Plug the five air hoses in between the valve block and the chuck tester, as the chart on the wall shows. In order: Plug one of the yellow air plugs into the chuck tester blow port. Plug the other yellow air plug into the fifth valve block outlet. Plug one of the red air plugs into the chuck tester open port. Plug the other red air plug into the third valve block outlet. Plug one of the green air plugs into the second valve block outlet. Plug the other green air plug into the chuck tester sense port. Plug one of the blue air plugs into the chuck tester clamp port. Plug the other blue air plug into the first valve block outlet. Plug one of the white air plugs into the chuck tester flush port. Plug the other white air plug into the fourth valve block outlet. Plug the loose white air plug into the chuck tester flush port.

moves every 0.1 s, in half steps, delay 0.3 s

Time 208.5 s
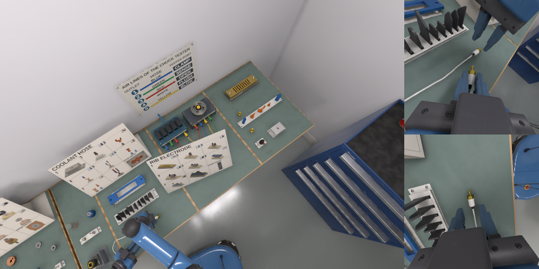C571 R420776224508600505552500415032e480724175 L406775201541557571591482463016e431756098

R502532501
R500522500
R500514500
R501508498
hold
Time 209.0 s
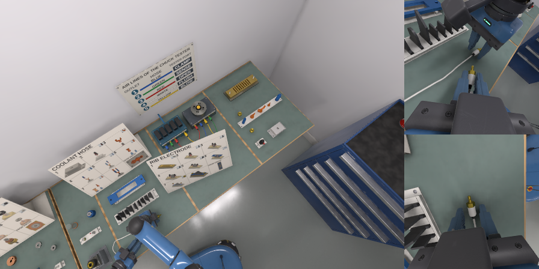C571 R421788225508600504553500415032e480724175 L406775201541557571591482463016e431756098

R500500500
R500498500500500500468
hold
R500500500
hold
hold
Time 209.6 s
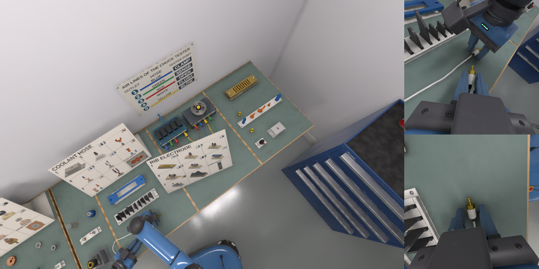C571 R421789225508600505553500415032e480724175 L406775201541557571591482463016e431756098

hold
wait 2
R500468500 L499498502500494500500
R500434504503496503500 L498494504500488500500
R499410517513490515500 L499478513499486497500
R499398528522482525500 L498460523499486497500
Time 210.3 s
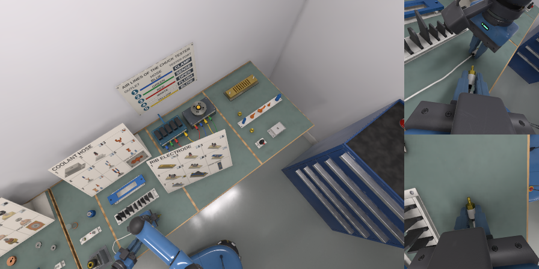C571 R421789225508600504553500415016e480724175 L406775201540557571591482463016e431756098

R496388538528476534500 L498448530499488497500
R495384546533470539500 L498440534499488497500
R496382549537468540500 L498434539499488497500
R495380546537468540500 L495430541499490497500
R497378542534468537500 L495428541499488497500
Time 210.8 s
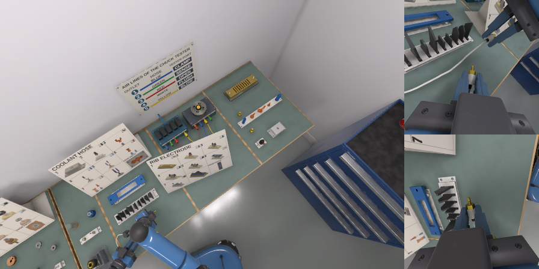C571 R420761232483596522562528427016e487732172 L405766207532557575595479475016e431756099

R497374542531468533500 L495426541499486497500
R500376539526470529500 L497424542499484497500
R502378536523472528500 L497424542499482497500
R503378532516474523500 L496424544499480497500
R504378530512478518500 L497422542499480497500
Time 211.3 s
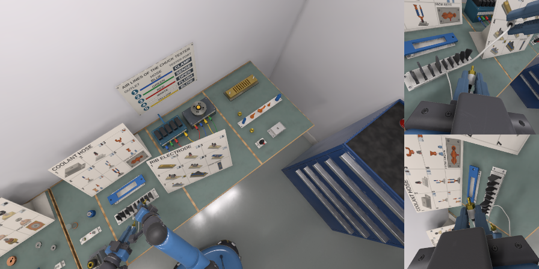C571 R418727244443573538563568462016e495735176 L404746218524558578596477488016e425753112

R505380528505482513500 L497424542499482497500
R506380527500486509500 L498424543501482498500
R507382525496488505500 L501426542500480500500
R507384523492488503500 L502428540500480500500
R508390521492490503500 L503434537501482498500
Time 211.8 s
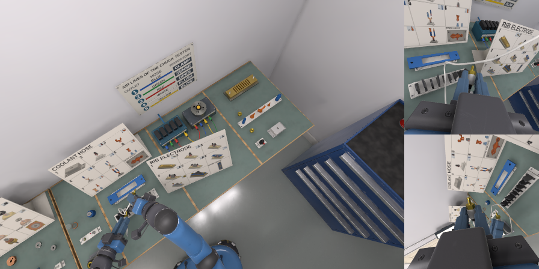C571 R419693253424557531555582483016e495723191 L403725231511558581596474506016e420746128

R507400518494490504500 L503442532501482498500
R503420512501486512500 L501456522499480497500
R500444504506480520500 L498470514499478497500
R499470502506486516500 L499482508501484498500
hold
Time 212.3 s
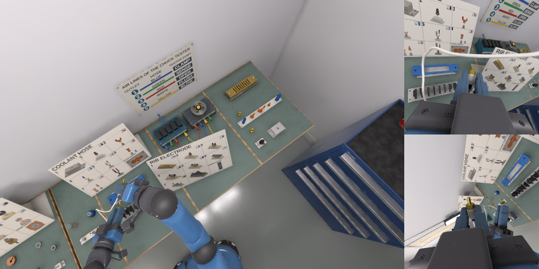C571 R421664259419556519553583485016e492697207 L403707241497558581593473523016e420736144

R500500500
hold
hold
hold
hold
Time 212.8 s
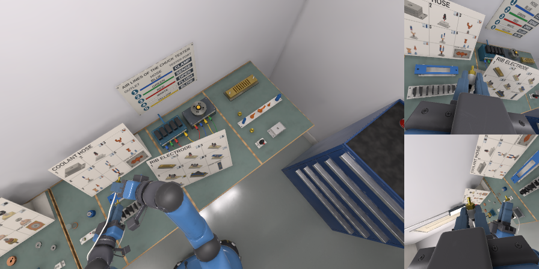C571 R421658259413548514547588491016e495694209 L403704243490558581590472532016e422733148

B501498500
B502494501
B505488502
B507482503
B510475503
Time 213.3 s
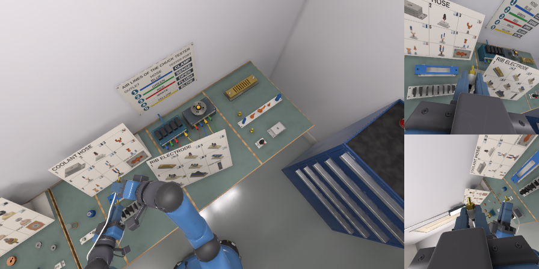C571 R421658259413548514547588491016e495694210 L403704243490558581590471532016e422733148

B512470504
B514465505
B516460506
B518455507
B519451507
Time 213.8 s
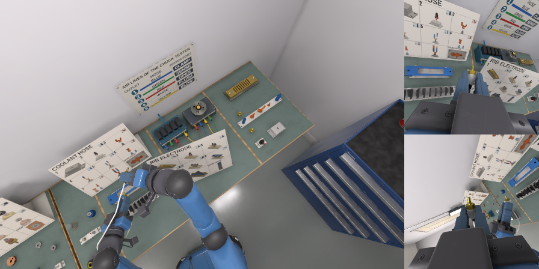C571 R428658269413548513547588492016e502694218 L411704252489558581590472533016e430733156

B521447507
B523444508
B524440509
B525438509
B526437509
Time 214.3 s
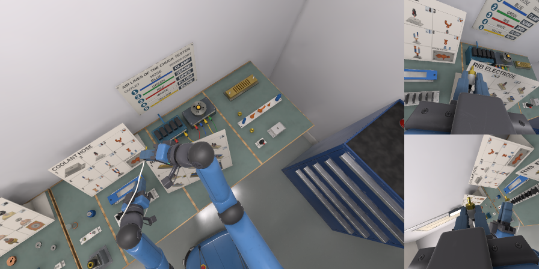C571 R444658288413548510548588493016e518694239 L426704271487558580589472535016e447733175

B526435509
R500498500 B526434509
B526435509
B527435510
B526435510
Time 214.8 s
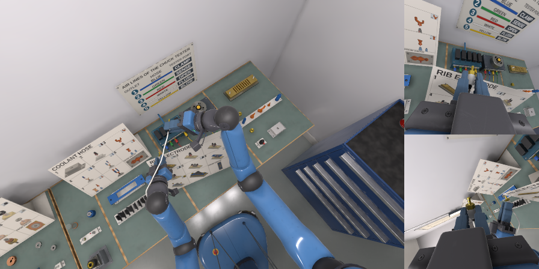C571 R463658314413548507548588495016e538694267 L446704296484558580588472539016e470733201

B525437509
B524440508
B524442508
B522445508
B520449508
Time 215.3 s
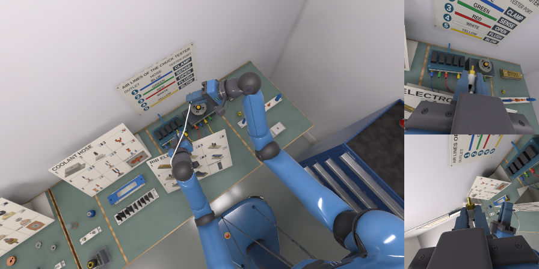C571 R481658342412548504548588497016e558694297 L465704323481558579586472542016e493733228

B519453507
B517457506
B515462505
B513467505
B511473504
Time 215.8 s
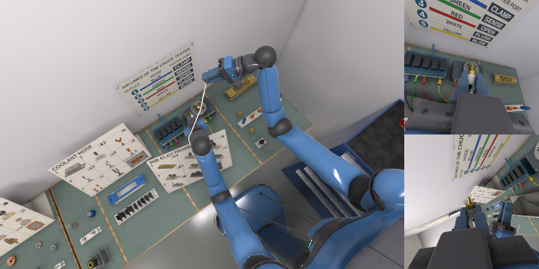C571 R495658364412548501548588498016e574694323 L480704345479558578585472544016e511733252

B509478503
B506484502
B503490501
hold
hold
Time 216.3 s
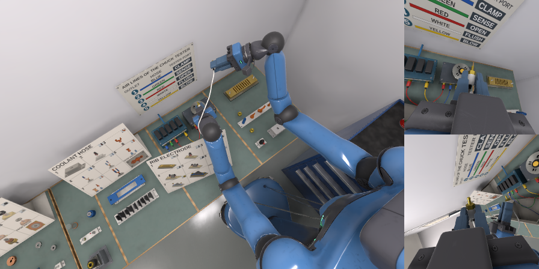C571 R503658376412548500548588499016e583694337 L488704357477558578584472546016e521733265

hold
hold
hold
hold
hold
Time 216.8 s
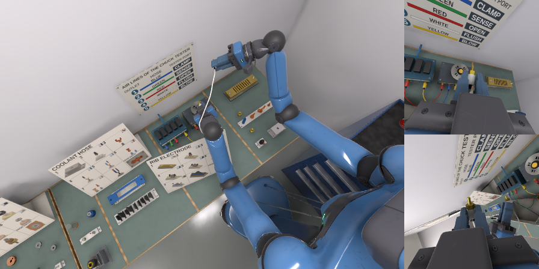C571 R503658377412548500548588499016e585694339 L488704357477558578584471546016e522733267

hold
hold
R509516501500500496500 L509512508491488503500
R520538506502498494500 L519526522481478507500
R535564513503498492500 L535540537481478511500
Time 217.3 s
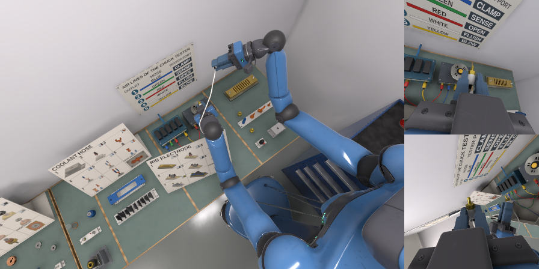C571 R504658377412548500548588499016e585694339 L488704358477558578584472546016e522733267

R547582516503498492500 L544552545485482516500
R548592517503498492500 L544564545485486519500
R545598515500498493500 L540574538483488522500
R540600512499500494500 L535584527482492524500
R537600512 L533594519482498524500
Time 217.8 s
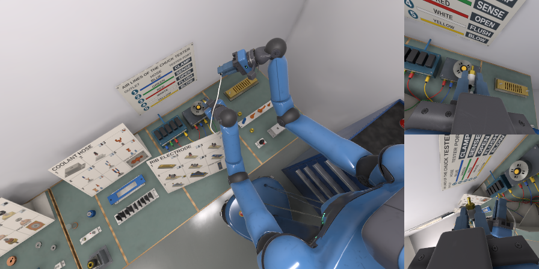C571 R512674380415553500553585501016e589703339 L496715367459566564577488562016e532731273

R536602511498502496500 L532600509482502524500
R532604509 L531600503482504524500
R532604506497502498500 L530600498483508522500
R531602503496502500500 L528598494485510519500
R528598504497502501500 L523594494489510517500
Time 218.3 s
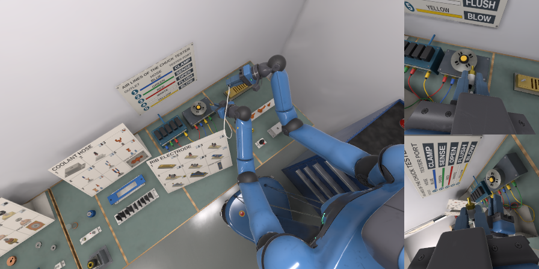C571 R523703384418557500557582500016e600721333 L505740373442564550574516565016e543734271

R524590504497502501500 L519588496490510515500
R521574501496502500500 L512578500491508511500
R516556501 L504568505493506507500
R509532501 L495556511497504505500
R503512499498500499500 L490546512
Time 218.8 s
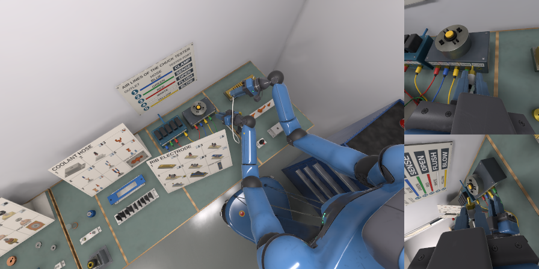C571 R530730385418557499557582496016e610734324 L512767372435560547575537555016e548739265

L492526509
hold
hold
hold
hold
